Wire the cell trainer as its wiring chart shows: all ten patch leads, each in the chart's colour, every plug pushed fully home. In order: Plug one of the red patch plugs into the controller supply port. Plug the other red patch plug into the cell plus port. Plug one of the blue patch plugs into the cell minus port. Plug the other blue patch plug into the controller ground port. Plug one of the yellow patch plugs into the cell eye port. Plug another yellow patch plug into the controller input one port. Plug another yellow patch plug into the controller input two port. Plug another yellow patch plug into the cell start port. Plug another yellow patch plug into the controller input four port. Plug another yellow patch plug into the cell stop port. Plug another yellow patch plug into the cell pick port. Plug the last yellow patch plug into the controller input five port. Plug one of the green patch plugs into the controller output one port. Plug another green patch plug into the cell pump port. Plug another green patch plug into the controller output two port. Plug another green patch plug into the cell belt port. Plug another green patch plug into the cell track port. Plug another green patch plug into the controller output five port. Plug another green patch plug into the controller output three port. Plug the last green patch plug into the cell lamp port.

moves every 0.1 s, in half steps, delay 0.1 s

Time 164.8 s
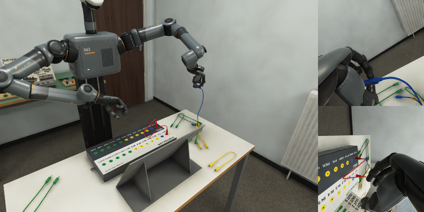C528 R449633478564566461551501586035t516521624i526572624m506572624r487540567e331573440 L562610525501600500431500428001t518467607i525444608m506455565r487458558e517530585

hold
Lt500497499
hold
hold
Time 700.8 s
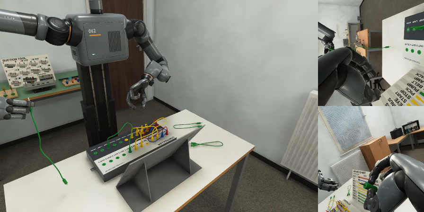C528 R392578392551547572585482451000t518534607i525557608m506545565r487542558e329509435 L478609457517568429597499523025t517474624i525432625m506433624r487459567e502587578

hold
hold
hold
hold
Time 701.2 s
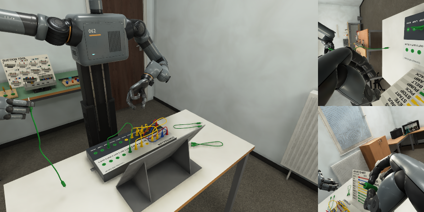C528 R392578392551547572585482451000t518534607i525557608m506545565r487542558e329509435 L478609457517568429597499523025t517474624i525432625m506433624r487459567e502587578

hold
hold
hold
hold
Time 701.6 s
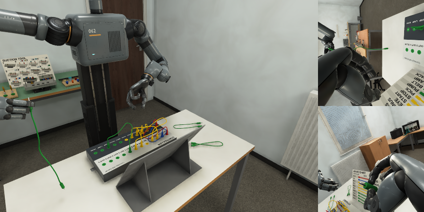C528 R392578392551547572585482451000t518534607i525557608m506545565r487542558e329509435 L478609457517568429597499523025t517474624i525432625m506433624r487459567e502587578

hold
hold
hold
hold
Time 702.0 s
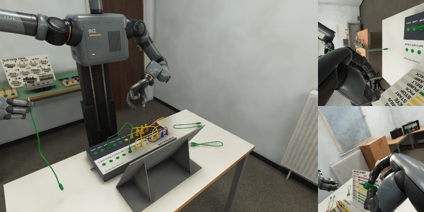C528 R392578392551547572585482451000t518534607i525557608m506545565r487542558e329509435 L478609457517568429597499523025t517474624i525432625m506433624r487459567e502587578

hold
hold
hold
hold
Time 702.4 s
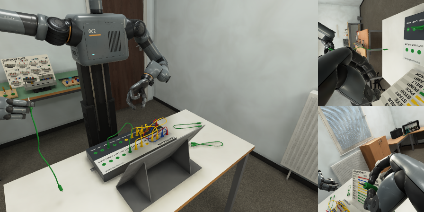C528 R392578392551547572585482451000t518534607i525557608m506545565r487542558e329509435 L478609457517568429597499523025t517474624i525432625m506433624r487459567e502587578

hold
hold
hold
hold
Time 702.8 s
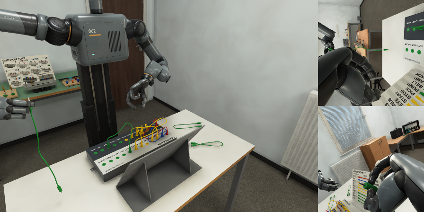C528 R392578392551547572585482451000t518534607i525557608m506545565r487542558e329509435 L478609457517568429597499523025t517474624i525432625m506433624r487459567e502587578

hold
hold
hold
hold
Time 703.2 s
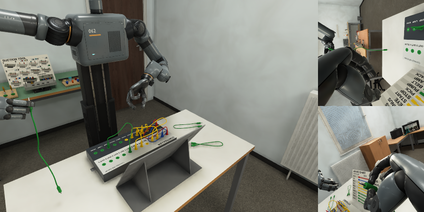C528 R392578392551547572585482451000t518534607i525557608m506545565r487542558e329509435 L478609457517568429597499523025t517474624i525432625m506433624r487459567e502587578

hold
hold
hold
hold
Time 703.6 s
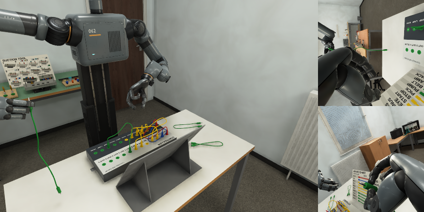C528 R392578392551547572585482451000t518534607i525557608m506545565r487542558e329509435 L478609457517568429597499523025t517474624i525432625m506433624r487459567e502587578

hold
hold
hold
hold
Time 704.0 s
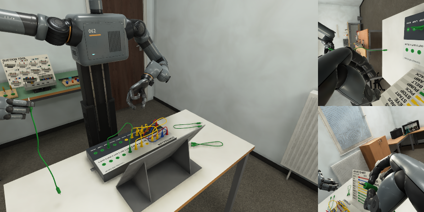C528 R392578392551547572585482451000t518534607i525557608m506545565r487542558e329509435 L478609457517568429597499523025t517474624i525432625m506433624r487459567e502587578

hold
hold
hold
hold
R508486502
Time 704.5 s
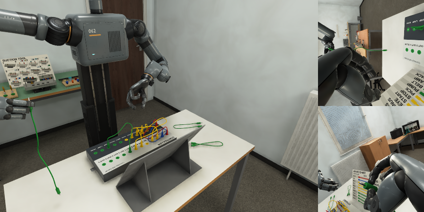C528 R392578392551547572585482451000t518534607i525557608m506545565r487542558e329509435 L478609457517568429597499523025t517474624i525432625m506433624r487459567e502587578

R517472503500498500500
R527458505500496500500
R535450508500496500500
R537450509502496501500
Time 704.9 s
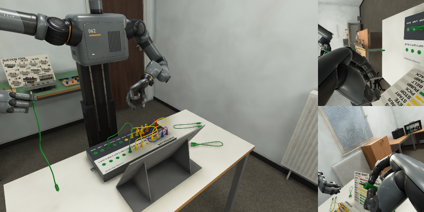C528 R397571392550547573586482453000t518534607i525557608m506545565r487542558e328508437 L477609457517568429597499523025t517474624i525432625m506433624r487459567e502587578

R536450510500494500500
R539452510500496500500
R540456511500496500500
R541456513501496498500
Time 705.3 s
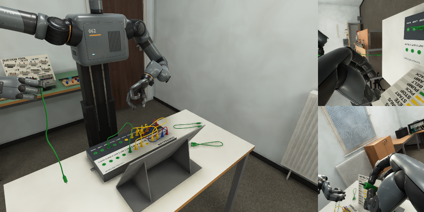C528 R405561394547547574588483455000t518534607i525557608m506545565r487542558e327505439 L478609457517568429597499523025t517474624i525432625m506433624r487459567e502587578

R544456516501496498500
R545460514500494500500
R544462513500492500500
R545464514500492500500
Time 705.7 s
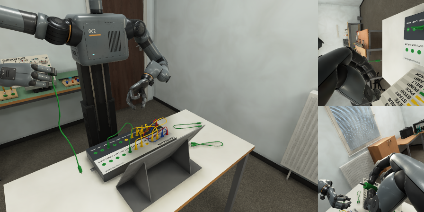C528 R415551398544547577590483459000t518534607i525557608m506545565r487542558e327505439 L478609457517568429597499523025t517474624i525432625m506433624r487459567e502587578

R549464516500492500500
R548464518500494500500
R548464518500494500500
R550466519500492500500
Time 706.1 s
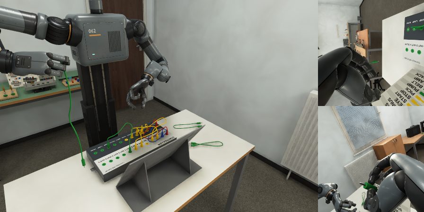C528 R425544401539547579592483464000t518534607i525557608m506545565r487542558e329505437 L478609457517568429597499523025t517474624i525432625m506433624r487459567e502587578

R551470520501492498500
R551472520499492497500
R553476521498492499500
R553478521500494500500
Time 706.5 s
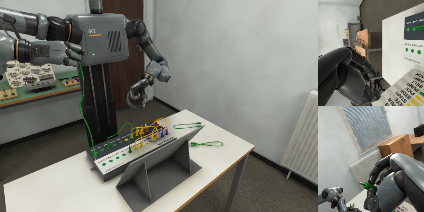C528 R436537406534547581594483471000t518534607i525557608m506545565r487542558e332507433 L478609457517568429597499523025t517474624i525432625m506433624r487459567e502587578

R554478524500492500500e526500476
R554480526500492500500
R556480527500492500500
R554486526500494500500
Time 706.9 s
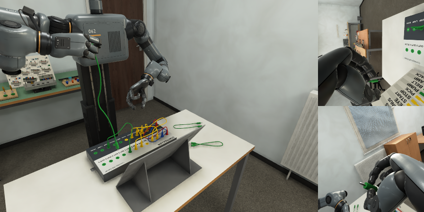C528 R448533411529547583596483476000t518534607i525557608m506545565r487542558e338507427 L477609457517568429597499523025t517474624i525432625m506433624r487459567e503588578

R553486528500494500500
R553488528500492500500
R554488526500492500500
R555488529500494500500i500497499
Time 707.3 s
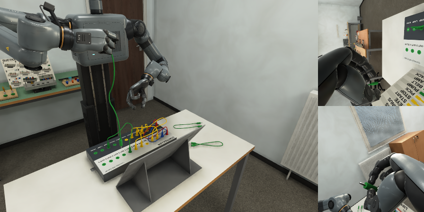C528 R459530417524547585597483482000t518534607i525557608m506545565r487542558e345508421 L477609457517568429597499523025t517474624i525432625m506433624r487459567e503588578

R556490532498494499500
R554492531499494497500
R550492529501494498500t502505498
R543494526500494500500
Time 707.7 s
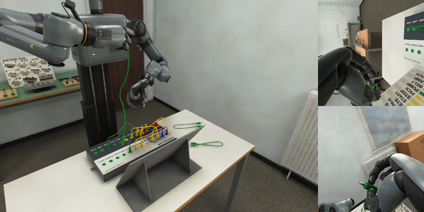C528 R471528423519547586598483487000t518534607i525557608m506545565r487542558e354509416 L478609457517568429597499523025t517474624i525432625m506433624r487459567e503588578

R536498522500496500500
R527500517500496500500
R520498513
R512498507
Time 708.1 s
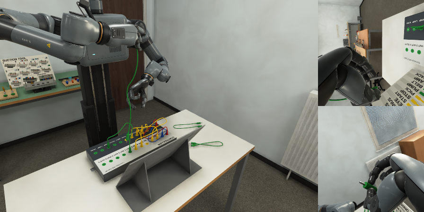C528 R479527428516547587598483491000t518535607i525557609m506545565r487542558e362510413 L478609457517568429597499523025t517474624i525432625m506433624r487459567e503588578

hold
hold
hold
hold
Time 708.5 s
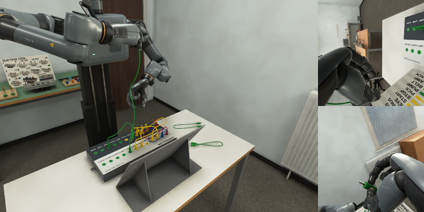C528 R480527428516547587598483491000t518535607i525557609m506545565r487542558e363510413 L478609457517568429597499523025t517474624i525432625m506433624r487459567e503588578

hold
hold
hold
hold
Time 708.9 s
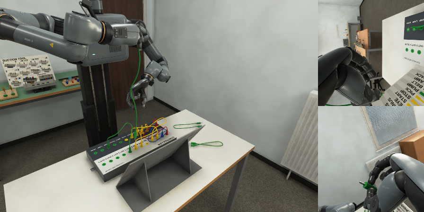C528 R480527428516547587598483491000t518535607i525557609m506545565r487542558e363510413 L478609457517568429597499523025t517474624i525432625m506433624r487459567e503588578

hold
hold
Rt500503498i500496498
hold
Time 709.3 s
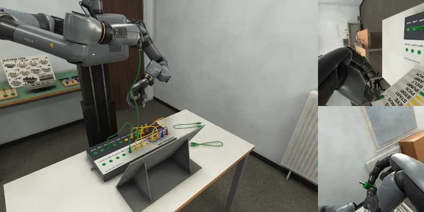C528 R480527428516547587598483491000t518535607i525557609m506545565r487542558e363510413 L478609457517568429597499523025t517474624i525432625m506433624r487459567e503588578

hold
hold
hold
hold
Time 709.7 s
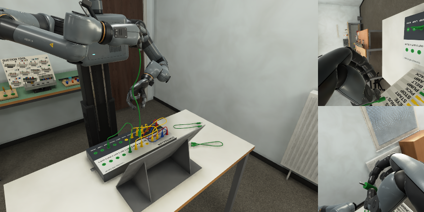C528 R480527428516547587598483491000t518535607i525557609m506545565r487542558e363510413 L478609457517568429597499523025t517474624i525432625m506433624r487459567e503588578

hold
hold
hold
hold
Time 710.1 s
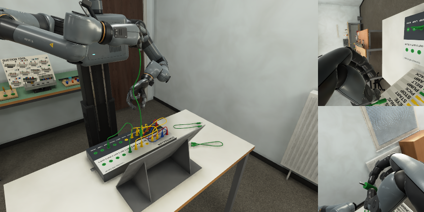C528 R480527428516547587598483491000t518534607i525557609m506545565r487542558e363510413 L478609457517568429597499523025t517474624i525432625m506433624r487459567e503588578

hold
hold
hold
hold
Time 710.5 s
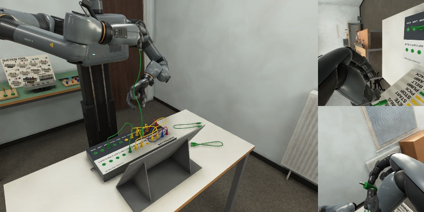C528 R480527428516547587598483491000t518534607i525557609m506545565r487542558e363510413 L478609457517568429597499523025t517474624i525432625m506433624r487459567e503588578

hold
hold
hold
hold
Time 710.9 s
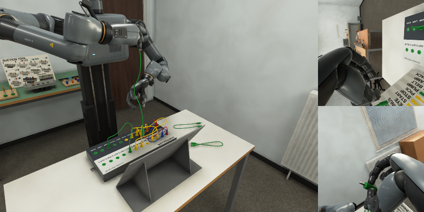C528 R480527428516547587598483491000t518534607i525557609m506545565r487542558e363510413 L478609457517568429597499523025t517474624i525432625m506433624r487459567e503588578

hold
hold
hold
hold
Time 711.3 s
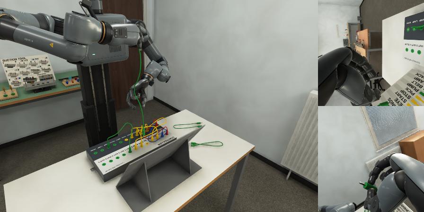C528 R480527428516547587598483491000t518534607i525557609m506545565r487542558e363510413 L478609457517568429597499523025t517474624i525432625m506433624r487459567e503588578

hold
hold
hold
hold
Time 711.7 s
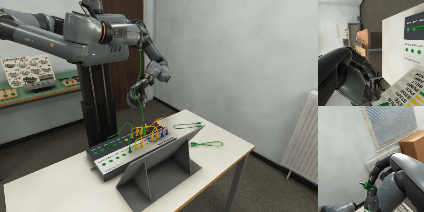C528 R480527428516547587598483491000t518534607i525557609m506545565r487542558e363510413 L478609457517568429597499523025t517474624i525432625m506433624r487459567e503588578

hold
hold
hold
hold
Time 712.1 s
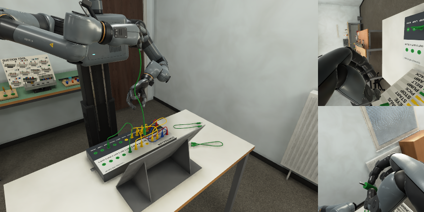C528 R480527428516547587598483491000t518534607i525557609m506545565r487542558e363510413 L478609457517568429597499523025t517474624i525432625m506433624r487459567e503588578

Rt501503500 L505510491t500503500i500497500m500497500
L509520482t500506500i501495500m500494500
L512530470502500501500
L513534459503500499500i500497500
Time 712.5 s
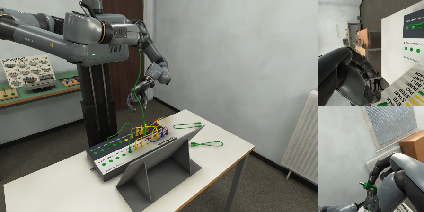C528 R480527429516547587598483491000t518534607i525557609m506545565r487542558e363510413 L479612454517568429597499523032t517478624i526429625m506429624r487459567e502588576

L515532453503498499500
L516526451503498499500
L516524451503500499500
L515520448503500499500
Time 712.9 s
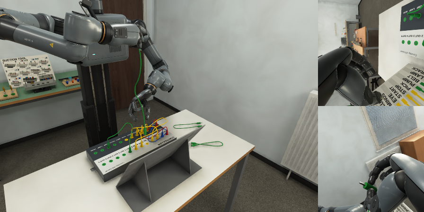C528 R480527428516547587598483491000t518534608i525557609m506545565r487542558e363510413 L482618444518570431597498523036t517480624i526427625m506427624r487459567e503591566

L516514447
L516508447
L513502452
L509500459
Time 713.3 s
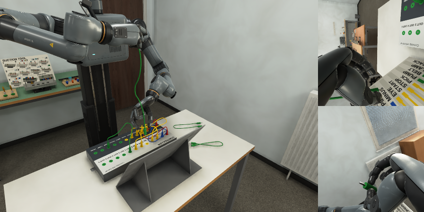C528 R480527428516547587598483491000t518534608i525556609m506545565r487542558e363510413 L486621432518571431597498523036t517480624i526427625m506427624r487459567e504591554

L506500471501500498500
L505500480
L504500490
hold
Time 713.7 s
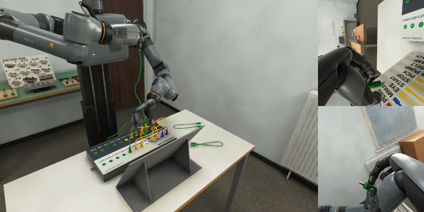C528 R480527428516547587598483491000t518534608i525556609m506545565r487542558e363510413 L487621426518571432597497523036t517480624i526427625m506427624r487459567e505591547

hold
hold
hold
L503500499
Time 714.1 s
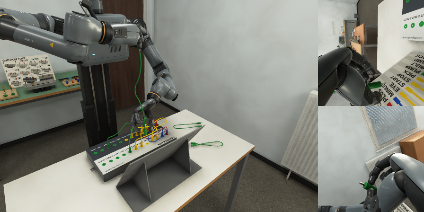C528 R480527428516547587598483491000t518534608i525556609m506545565r487542558e363510413 L487621426518571432597497523036t517480624i526427625m506427624r487459567e505590547

L504500498t500496500i500503500m500503500
Lt500494500i500505500m500505500
Li500505500
Lt500495500i499505500m500505500
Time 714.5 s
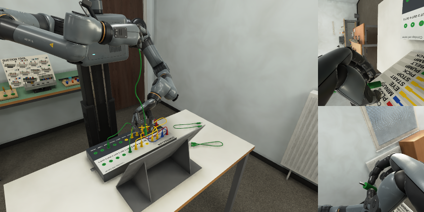C528 R480527428516547587598483491000t518534608i525556609m506545565r487542558e363510413 L488621426518571432597497523028t517475624i526431625m506430624r487459567e505590546

Lt500496500i499505500m500505500
Lt500496500i499505500m500505500
Lt500496500i499506500m500505500
Lt500496500i499506500m500505500
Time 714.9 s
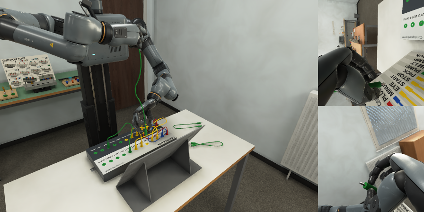C528 R480527428516547587598483491000t518534608i525556609m506545565r487542558e363510413 L488621426518571432597497523018t517471624i525437625m506436624r487459567e505590546

Lt500496500i499506500m500505500
Lt500496500i499506500m500505500
Lt500495500i499506500m500505500
Lt499500500i499507500m500501500
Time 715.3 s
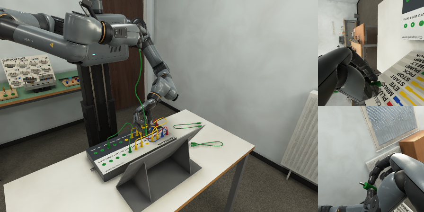C528 R480527428516547587598483491000t518534608i525556609m506545565r487542558e363510413 L488621426518571432597497523007t517467624i524444625m506442625r487459567e505590546

Lt500497499i500503499m500502499
Lt501492498i500505498m500505498r500500499
Lt501488497i500505498m500506498r500500497
Lt501491498i500503499m500505498
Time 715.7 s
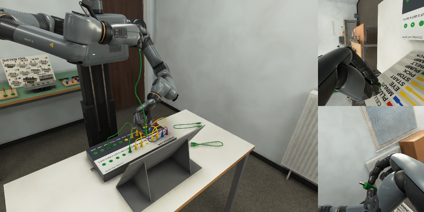C528 R480527428516547587598483491000t518534608i525556609m506545565r487542558e363510413 L488621426518571432597497523003t517465624i524449624m506443625r487459566e505590546

Lr500500497
Lr500500497
Lr500500497
hold
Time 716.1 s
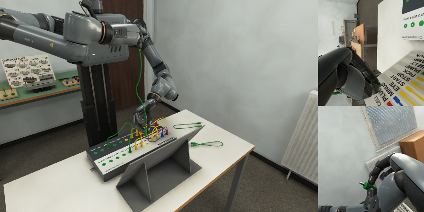C528 R480527428516547587598483491000t518534608i525556609m506545565r487542558e363510413 L488621426518571432597497523001t517464624i524450624m506443625r487459562e505590546

Lr500500497
hold
hold
Lr500499499
R493504493497498498500 L500498504
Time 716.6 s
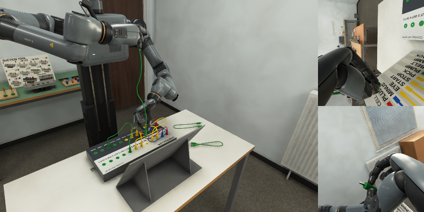C528 R480527428516547587598483491000t518534608i525556609m506545565r487542558e363510413 L488621426518571432597497523001t518464624i524450624m506443625r487459559e505590546

R481512481491498495500 L496492507
R468520468486498492500 L491486511
R459530460481498488500e476500509 L486478515499500502500
R456536454480498487500 L485476517
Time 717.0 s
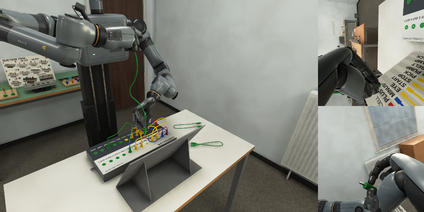C528 R475531423517553583597477494000t518534608i525556609m506545565r487542558e361511413 L487619428518571432597497523001t518464624i524450624m506443625r487458558e505590548

R456536454478496486500 L488476516
R456540454476496485500 L489476514
R456542457476496485500 L491474515498500499500
R457546459473496486500 L491474515
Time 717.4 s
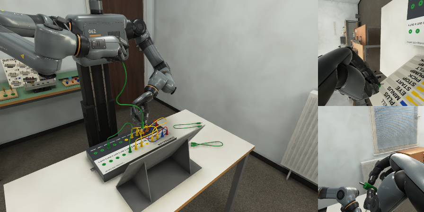C528 R465540413522564573594466501000t518534608i525556609m506545565r487542558e355512415 L484614431518570431597498523001t518464624i524450624m506443625r487458558e506590551

R461548464472496485500 L489474514
R465554469472496485500 L488472512
R467558473472494485500 L491470511499500502500
R472562476471494487500 L492470509
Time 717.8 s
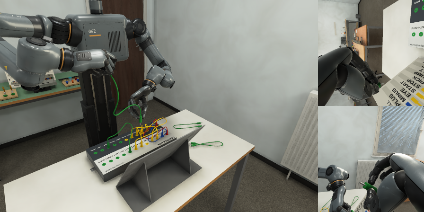C528 R457551405529575560589457511000t518534608i525556609m506545565r487542558e350514417 L481608434518570431597498523001t518464624i524450624m506443625r487458558e507589553

R474562477471494487500 L493470507
R476562478472494488500 L494468506
R477566481472494488500 L494468506
R479570485471494487500 L494470506
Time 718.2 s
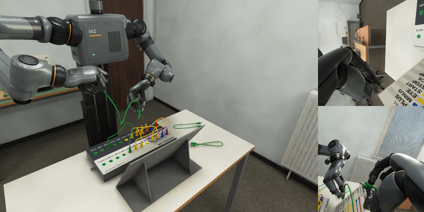C528 R452565399534583544584452525000t518534608i525556609m506545565r487542558e347517418 L480601435518570431597498523001t518464624i524450624m506443625r487458558e509588553

R484572488471494487500 L492470505497500501500
R488574493470492488500e498514499 L494468506e499498497
R496576500470492488500 L496468507
R503574507471492489500 L494468506
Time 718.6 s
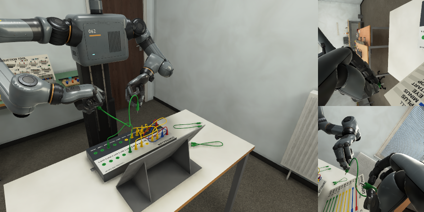C528 R449581396541587527577451541000t518534608i525556609m506545565r487542558e346521418 L479594437518569430597499524001t518464624i524450624m506443625r487458558e509588552

R507574511473492490500 L495470504
R509574512470492491500 L496470502
R512574512470492491500 L495468504
R515572514473492490500 L497466505
